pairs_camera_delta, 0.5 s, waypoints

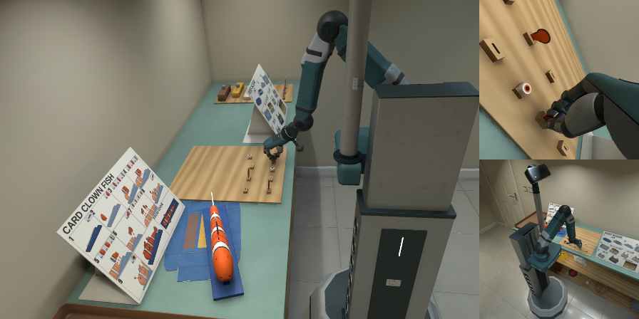R 145 -12 1483, 9 61 79, -99 -4 14, 0, tips 15 38 124, 24 52 126, 7 52 126. Base. Camera 1637, -9 -85 -52

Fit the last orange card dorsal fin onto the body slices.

position x=+0 y=-7 z=-4 thumb thumb_x=+1 thumb_y=+12 thumb_z=-5 index index_x=-2 index_y=-8 index_z=-3 middle middle_x=-1 middle_y=-7 middle_z=-4 | base forward=+0 left=+0 turn_left=+0.0
